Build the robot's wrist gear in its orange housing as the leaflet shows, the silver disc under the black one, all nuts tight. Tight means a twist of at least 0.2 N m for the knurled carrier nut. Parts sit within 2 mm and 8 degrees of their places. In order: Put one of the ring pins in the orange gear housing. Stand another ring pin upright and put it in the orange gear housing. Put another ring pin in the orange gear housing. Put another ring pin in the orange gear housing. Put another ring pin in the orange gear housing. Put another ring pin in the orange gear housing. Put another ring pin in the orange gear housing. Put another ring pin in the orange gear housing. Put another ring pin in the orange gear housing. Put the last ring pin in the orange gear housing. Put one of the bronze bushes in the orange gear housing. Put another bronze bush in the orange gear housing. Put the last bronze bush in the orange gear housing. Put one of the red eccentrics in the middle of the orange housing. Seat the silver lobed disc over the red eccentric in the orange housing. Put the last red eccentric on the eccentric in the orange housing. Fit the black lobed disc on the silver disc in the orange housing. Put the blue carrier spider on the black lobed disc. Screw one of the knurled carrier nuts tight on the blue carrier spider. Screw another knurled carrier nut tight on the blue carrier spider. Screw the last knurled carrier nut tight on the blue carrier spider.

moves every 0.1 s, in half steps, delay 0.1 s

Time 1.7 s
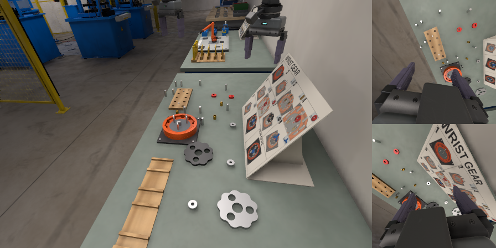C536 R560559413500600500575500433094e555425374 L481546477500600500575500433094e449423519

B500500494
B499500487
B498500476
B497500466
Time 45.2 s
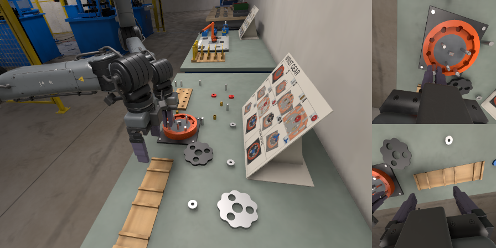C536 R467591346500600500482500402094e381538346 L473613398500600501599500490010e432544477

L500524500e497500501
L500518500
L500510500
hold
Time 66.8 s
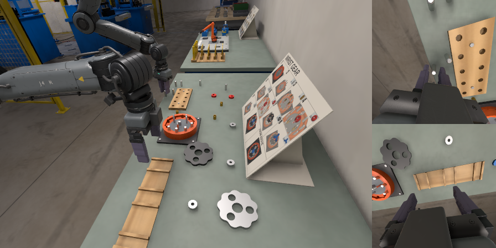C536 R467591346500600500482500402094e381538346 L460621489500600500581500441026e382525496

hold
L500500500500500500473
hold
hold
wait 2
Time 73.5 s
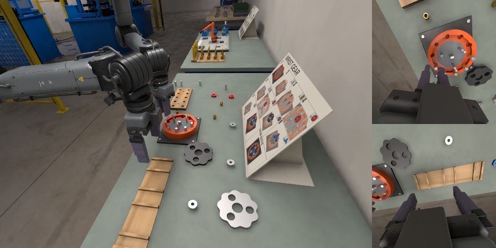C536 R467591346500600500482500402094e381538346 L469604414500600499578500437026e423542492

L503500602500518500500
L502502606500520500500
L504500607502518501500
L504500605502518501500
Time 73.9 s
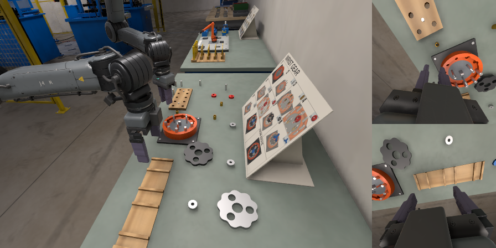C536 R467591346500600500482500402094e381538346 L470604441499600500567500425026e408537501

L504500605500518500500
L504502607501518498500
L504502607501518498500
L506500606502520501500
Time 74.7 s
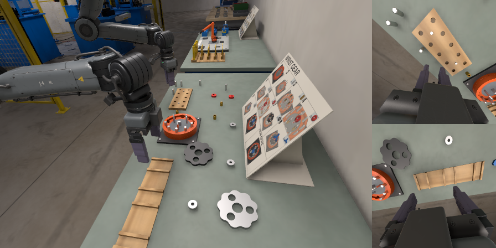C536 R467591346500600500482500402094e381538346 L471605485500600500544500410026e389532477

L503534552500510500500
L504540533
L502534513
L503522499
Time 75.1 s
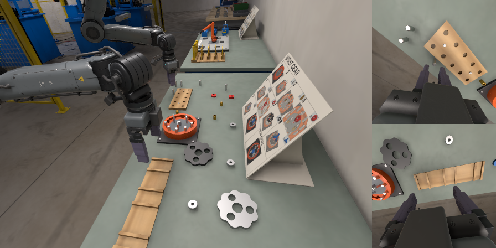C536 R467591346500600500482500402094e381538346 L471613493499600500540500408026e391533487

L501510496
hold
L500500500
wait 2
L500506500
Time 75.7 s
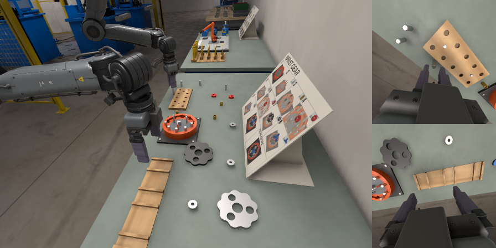C536 R467591346500600500482500402094e381538346 L471614493500600500540500408026e391532489

L500514500
L500526500
L502532501500502500500
L501528503
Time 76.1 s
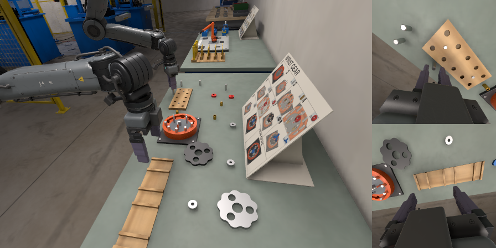C536 R467591346500600500482500402094e381538346 L471618493499600500540500408026e391532495

L500518500
L498508499
hold
L502500501501500498500
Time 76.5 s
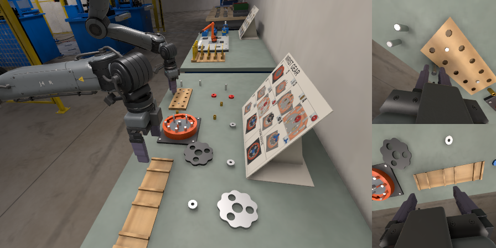C536 R467591346500600500482500402094e381538346 L471621493499600500539500408026e392531498

L502500501501500498473
hold
hold
hold
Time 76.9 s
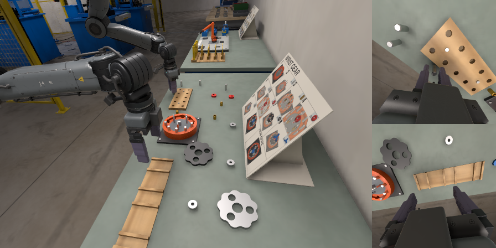C536 R467591346500600500482500402094e381538346 L471621493500600500539500408026e392531498

hold
hold
hold
hold
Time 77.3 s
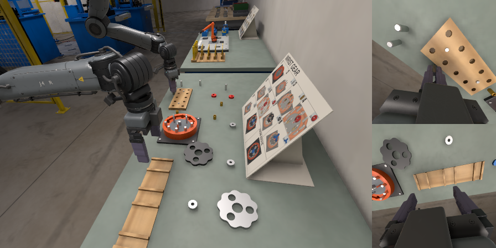C536 R467591346500600500482500402094e381538346 L471621493500600500539500408010e392531498

L500484500
L500468500
L501450498
L500438494
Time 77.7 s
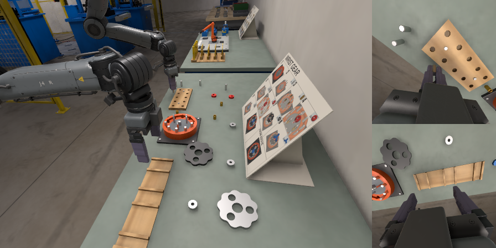C536 R467591346500600500482500402094e381538346 L471614493501600500539500408010e390532492

L499452478
L499476460
L501490435
L501496411
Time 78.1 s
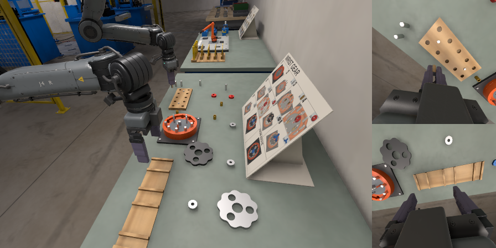C536 R467591346500600500482500402094e381538346 L471607484500600501539500408010e389532486

L499500398
L498500394
L499500392
L497500391
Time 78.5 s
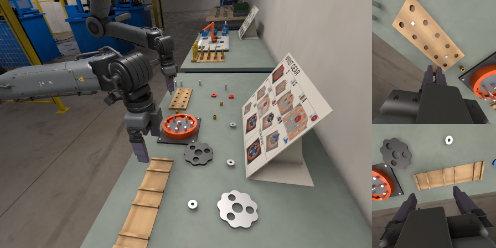C536 R467591346500600500482500402094e381538346 L471607461500600501539501408010e396532503

L498500394
L498500394
L499500392
L498500394
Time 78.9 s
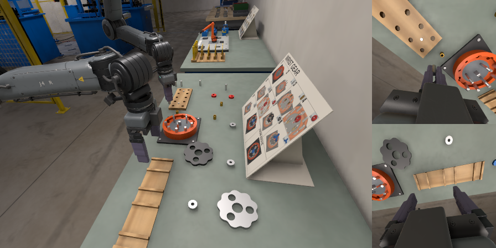C536 R467591346500600500482500402094e381538345 L471607437500600501539501408010e413538503

L499498398
L500498407
L500500432
L499502460
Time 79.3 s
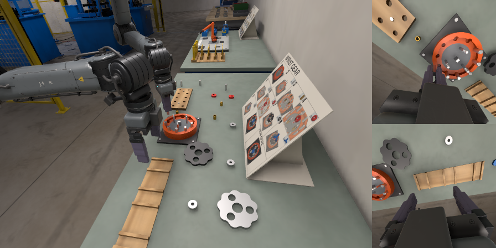C536 R467591345500600500482500402094e381538345 L471607418500600501539500408010e424542494

L498506482
L499512496
hold
hold
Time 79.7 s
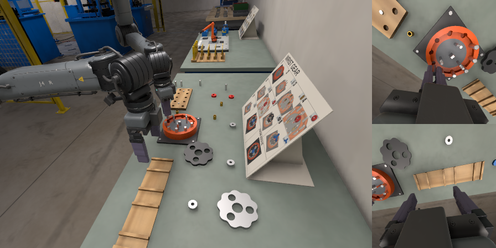C536 R467591346500600500482500402094e381538346 L471609415500600500539500408010e426543492

L500500500500498500500
hold
hold
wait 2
L499506502
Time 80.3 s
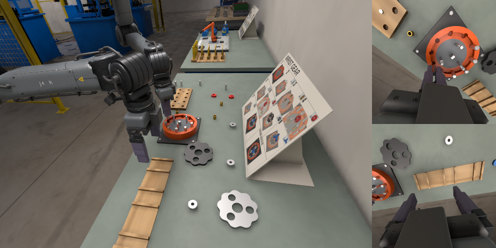C536 R467591346500600500482500402094e381538346 L471609415500600500540500408010e426543492

L501514503500502500500
L501522503
L500526500
L500524500
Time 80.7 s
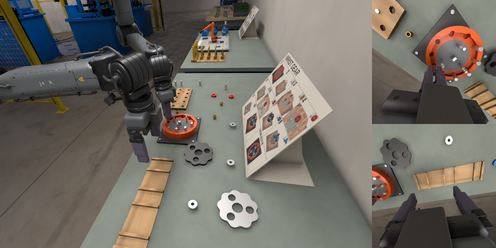C536 R467591346500600500482500402094e381538346 L471614416500600500539500408010e427543493

L500520500e514500503
L500510500e510500501
hold
hold
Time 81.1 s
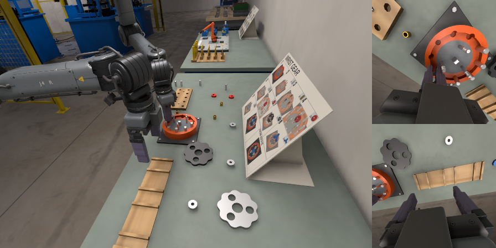C536 R467591346500600500482500402094e381538346 L471616416500600500539500408010e429543493

L500500500500500500511
hold
hold
hold
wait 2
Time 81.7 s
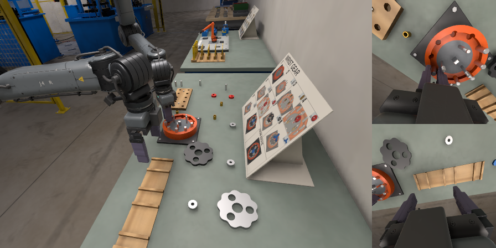C536 R467591346500600500482500402094e381538346 L471616416500600500539500408021e429543493

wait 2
L500486500
L500470500
L500452500
L501444503500500500505
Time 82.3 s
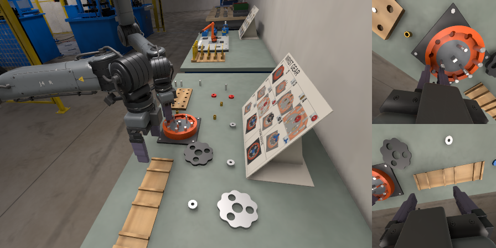C536 R467591346500600500482500402094e381538346 L471612416500600500539500408021e426543492

L512458515
L524480527
L546494545
L561498563
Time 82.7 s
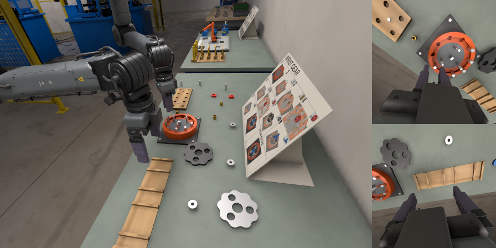C536 R467591346500600500482500402094e381538346 L475604420500600500539500408026e421542492

L568500574
L570502574
L572500575
L574500576
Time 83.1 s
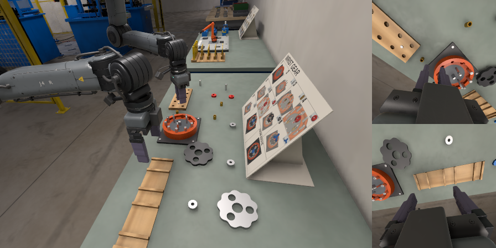C536 R467591346500600500482500402094e381538346 L490604436500600500539500408026e417542487

L574500576
L574500576
L572500575
L572500575
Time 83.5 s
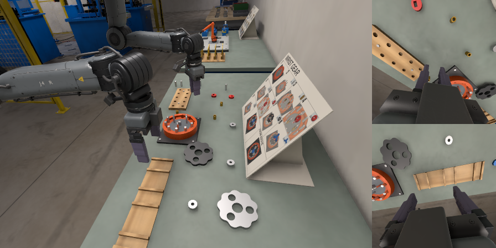C536 R467591346500600500482500402094e381538346 L506604453500600500539500408026e423543480

L574500576
L574498576500500500500
L574498576
L572500575
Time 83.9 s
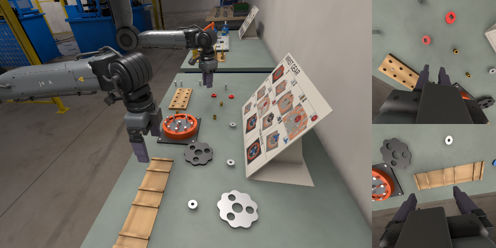C536 R467591346500600500482500402094e381538346 L524604472500600499539499408026e436544477

L571500577
L572500575e579488529
L568502572
L562506566
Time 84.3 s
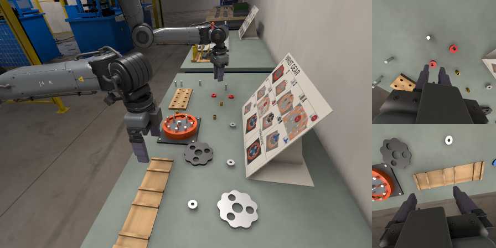C536 R467591346500600500482500402094e381538346 L538604487500600500539500408026e453542483

L543526546
L526542528
L511540512
L503528503
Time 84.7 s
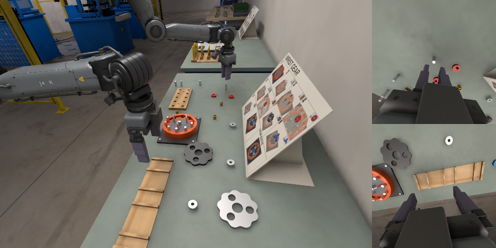C536 R467591346500600500482500402094e381538346 L547612497499600500539500408026e461538490

L499514497
L498504499
hold
hold
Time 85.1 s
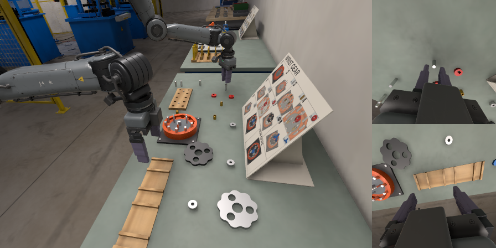C536 R467591346500600500482500402094e381538346 L546614497500600500539500408026e461538491

hold
L500508500
L500516500
L502524501
L502532501
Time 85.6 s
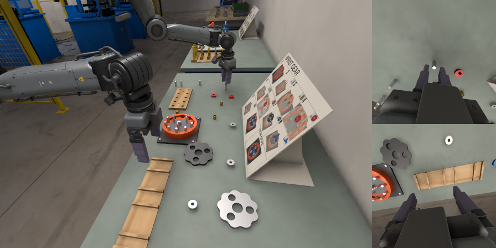C536 R467591346500600500482500402094e381538346 L546616497500600500539500408026e462538492

L500528500
L501518498
L502508501
hold
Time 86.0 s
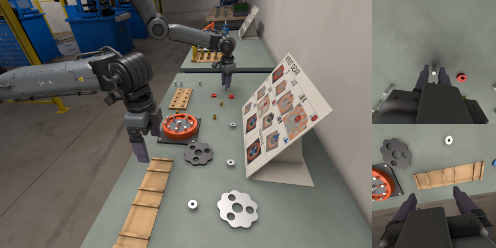C536 R467591346500600500482500402094e381538346 L547621497500600500539500408026e463537493

hold
L498500499500500500473
hold
hold
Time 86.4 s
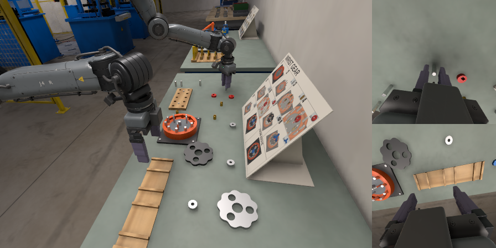C536 R467591346500600500482500402094e381538346 L547621497500600500539500408026e463537493

hold
hold
hold
hold
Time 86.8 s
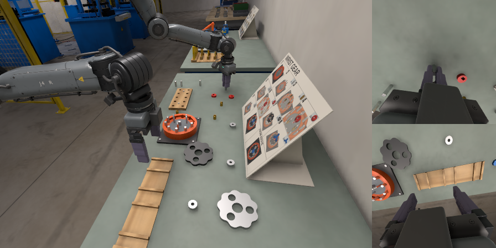C536 R467591346500600500482500402094e381538346 L547621497500600500539500408010e463537493

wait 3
L495488490
L488472475
L474454453
L461442434
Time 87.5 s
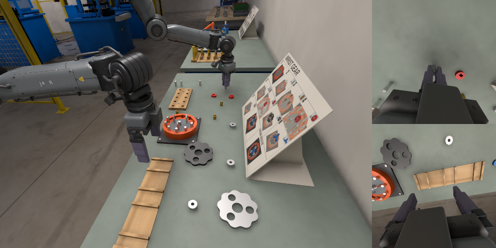C536 R467591346500600500482500402094e381538346 L545617493500600500539500408010e458540489

L454452423
L452470418
L451488416
L451498416
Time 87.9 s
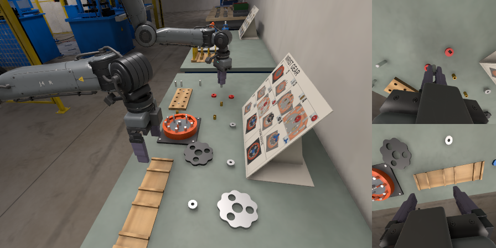C536 R467591346500600500482500402094e381538346 L535608476500600500539500408010e446543481

L451500416
L452500418
L452500416
L452500416
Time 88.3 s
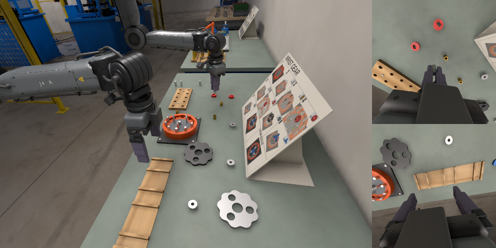C536 R467591346500600500482500402094e381538346 L524608457500600500539500408010e438544479

L451500416
L452500418
L452500418
L452500416
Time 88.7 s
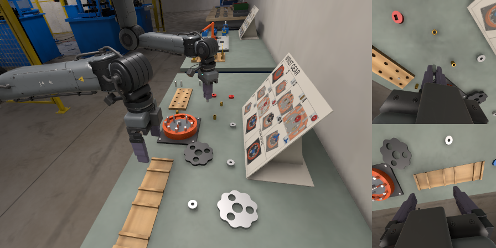C536 R467591346500600500482500402094e381538346 L513608438500600500539500408010e434544479

L452500416
L454500419
L456498424
L461498434
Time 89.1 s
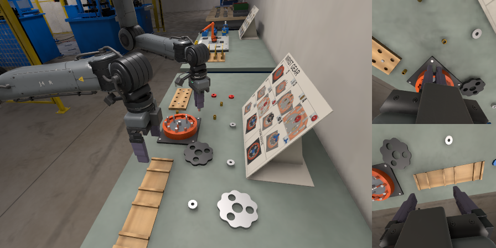C536 R467591346500600500482500402094e381538346 L503608420500600500539500408010e435544478

L473500455
L486502474
L495508490
L499512497
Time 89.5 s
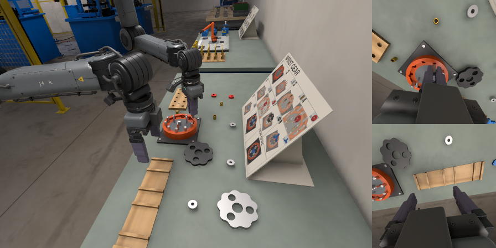C536 R467591346500600500482500402094e381538346 L498608411500600500539500408010e436544476

L500508500
L500502500
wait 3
L500502500
hold
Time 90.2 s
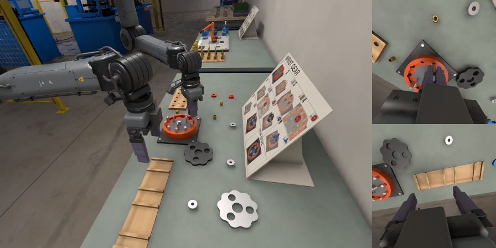C536 R467591346500600500482500402094e381538346 L498609411500600500539500408010e437544476

hold
hold
L500506500
L500514500
L500522500
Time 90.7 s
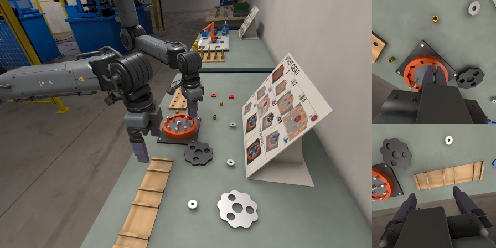C536 R467591346500600500482500402094e381538346 L498611411500600500539500408010e437544476

L500526500
L500524500
L499518502e511500506
L499510502
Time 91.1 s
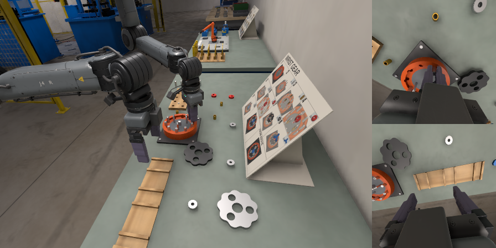C536 R467591346500600500482500402094e381538346 L498616411500600500539500408010e439544477

hold
L500502500
hold
L500502500500500500511
hold
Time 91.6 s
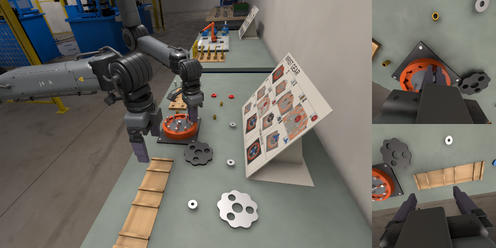C536 R467591346500600500482500402094e381538346 L498616411500600500539500408010e439544477

hold
hold
hold
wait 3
L500484500
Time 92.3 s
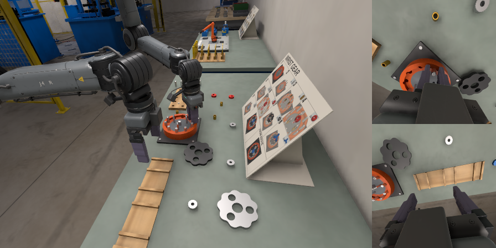C536 R467591346500600500482500402094e381538346 L498617411500600500539500408021e439544477

L500472500
L498480499
Le508498501
hold
